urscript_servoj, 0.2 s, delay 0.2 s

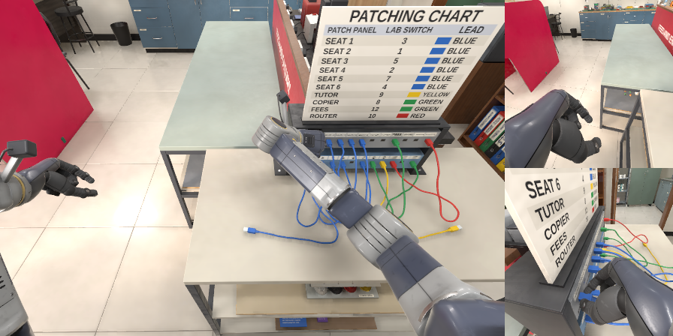R joints 3 57 -51 58 -14 -97 138, 683 -168 997, 66 -7 -75, -7 -100 3, 0, tips 15 37 123, 16 59 125, 6 45 63, -10 43 56, -22 42 51. L joints 71 33 -33 114 45 -94 31, 456 370 1063, 28 -45 -85, -85 -53 0, 15, tips 15 -26 124, 15 -68 126, 6 -43 74, -10 -40 66, -21 -39 60. Torso joints 632. Base. Head 0 47. Camera 111 1 1493, 68 0 -73, 0 -100 0
servoj([0.0515, 0.9915, -0.8940, 1.0175, -0.2375, -1.6997, 2.4169]) # right
rq_move(255) # right
set_thumb([0.015, 0.037, 0.123]) # right
set_index([0.016, 0.059, 0.125]) # right
set_middle([0.006, 0.045, 0.063]) # right
set_ring([-0.010, 0.043, 0.056]) # right
set_little([-0.022, 0.042, 0.051]) # right
servoj([1.2341, 0.5812, -0.5787, 1.9816, 0.7775, -1.6399, 0.5389]) # left
rq_move(215) # left
set_thumb([0.015, -0.026, 0.124]) # left
set_index([0.015, -0.068, 0.126]) # left
set_middle([0.006, -0.043, 0.074]) # left
set_ring([-0.010, -0.040, 0.066]) # left
set_little([-0.021, -0.039, 0.060]) # left
set_torso([0.632])
set_base([0.000, 0.000, 0.0000])
set_head([-0.0006, 0.8204])

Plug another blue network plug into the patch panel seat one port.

servoj([0.1017, 0.9595, -0.9187, 1.1028, -0.2364, -1.6883, 2.3763]) # right
set_thumb([0.021, 0.064, 0.112]) # right
set_index([0.022, 0.030, 0.110]) # right
set_middle([0.006, 0.046, 0.062]) # right
set_ring([-0.011, 0.043, 0.055]) # right
servoj([1.2379, 0.5787, -0.5770, 1.9868, 0.7800, -1.6428, 0.5371]) # left
rq_move(214) # left
set_thumb([0.015, -0.025, 0.124]) # left
set_middle([0.006, -0.043, 0.075]) # left
set_base([0.000, 0.000, 0.0008])
set_head([-0.0035, 0.8187])
